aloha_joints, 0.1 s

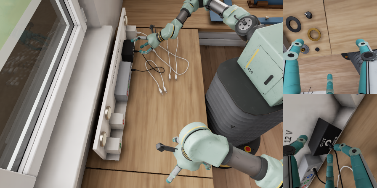R joints 46 83 -64 119 43 -70 -78, 502 -519 795, 70 -33 -63, -57 27 -78, 60, tips 0 -73 147, 18 10 147, -18 10 147. L joints 115 35 -102 77 -112 120 -90, 561 242 991, 0 0 -100, 0 -100 0, 142, tips 0 82 147, 71 -41 147, -71 -41 147. Torso joints 234. Base. Camera 716 337 1690, -11 -50 -86, -96 29 -4
[2.003, 0.607, -1.781, 1.336, -1.950, 2.089, -1.569, 1.00, 0.000, 0.082, 0.147, 0.071, -0.041, 0.147, -0.071, -0.041, 0.147, 0.795, 1.452, -1.123, 2.080, 0.751, -1.217, -1.356, 0.42, 0.000, -0.073, 0.147, 0.018, 0.010, 0.147, -0.018, 0.010, 0.147, 0.234, 0.000, 0.000, 0.000]

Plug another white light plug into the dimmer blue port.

[2.002, 0.606, -1.781, 1.335, -1.950, 2.089, -1.569, 1.00, 0.000, 0.082, 0.147, 0.071, -0.041, 0.147, -0.071, -0.041, 0.147, 0.807, 1.436, -1.105, 2.187, 0.875, -1.549, -1.099, 0.42, 0.000, -0.073, 0.147, 0.018, 0.011, 0.147, -0.018, 0.011, 0.147, 0.234, 0.000, 0.000, 0.000]
